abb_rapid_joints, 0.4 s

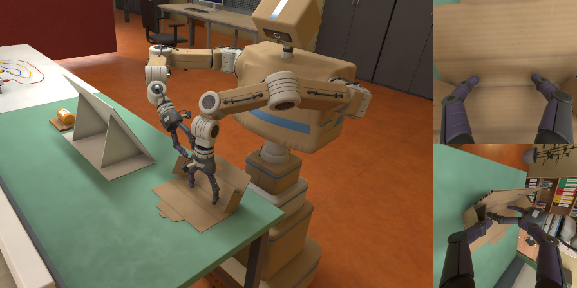R joints 96 39 -94 98 -39 24 72, 437 -59 117, 1 79 -62, 2 61 79, 46, tips 0 -31 146, 0 32 146. L joints 111 -14 -129 59 -60 35 -105, 466 52 18, 0 1 -100, -2 -100 -1, 96, tips 0 57 146, 0 -56 147. Torso joints 380. Base. Camera 1053 690 695, -61 -62 -49, -73 68 6
T_ROB_R: MoveAbsJ [95.6,39.1,-93.7,97.9,-39.1,24.0,71.6], vmax, fine, tool0;
T_ROB_R: g_MoveTo 46.0;
T_ROB_R: Set_thumb [0.0,-30.9,145.9];
T_ROB_R: Set_index [0.0,31.7,146.5];
T_ROB_L: MoveAbsJ [110.6,-13.7,-128.8,58.7,-59.9,35.3,-104.7], vmax, fine, tool0;
T_ROB_L: g_MoveTo 95.9;
T_ROB_L: Set_thumb [0.0,56.5,146.3];
T_ROB_L: Set_index [0.0,-56.0,146.7];
Set_torso [379.8];
Set_base [0.0,0.0,0.0];

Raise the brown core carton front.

T_ROB_R: MoveAbsJ [95.5,34.6,-95.0,86.5,-39.7,29.2,66.7], vmax, fine, tool0;
T_ROB_R: g_MoveTo 49.6;
T_ROB_R: Set_thumb [0.0,-34.4,146.5];
T_ROB_R: Set_index [0.0,31.9,146.4];
T_ROB_L: MoveAbsJ [109.7,-13.2,-128.8,59.1,-59.1,34.4,-104.8], vmax, fine, tool0;
T_ROB_L: g_MoveTo 95.7;
T_ROB_L: Set_thumb [0.0,56.4,146.1];
T_ROB_L: Set_index [0.0,-56.2,147.3];
